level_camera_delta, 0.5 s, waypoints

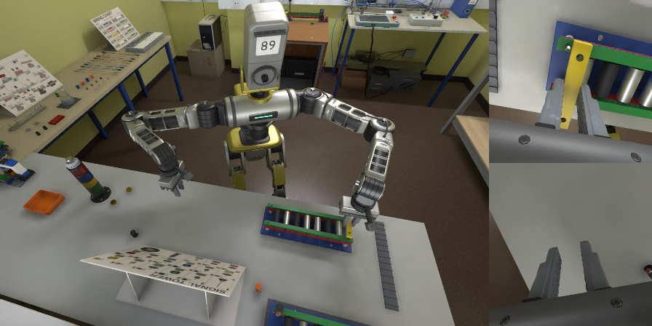R -286 737 525, 0 100 0, -24 0 -97, 24. L 352 770 392, 0 100 -1, -97 0 25, 17. Base. Camera 1665, -3 74 67, 100 4 0

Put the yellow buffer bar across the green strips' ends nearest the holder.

L511508498500499500484 B500500500
